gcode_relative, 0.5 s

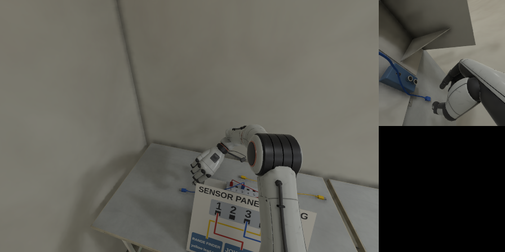R 537 256 110, -4 51 -86, -93 30 22, 25, tips 21 34 176, 22 99 178, 9 62 106, -14 57 94, -30 55 84. Base. Camera 27 178 815, 79 19 -58, 24 -97 0

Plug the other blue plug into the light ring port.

G91 G1 X-16.0 Y39.1 Z-28.0 A12.8 B-13.8 C14.1 S25.4
